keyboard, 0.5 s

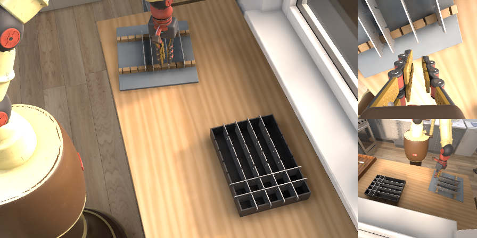R -82 1161 1109, 1 100 -1, 98 -1 -21, 16. Base. Camera 1284, -2 81 58, 100 3 0

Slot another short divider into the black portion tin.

> a77 f7 w106 q15
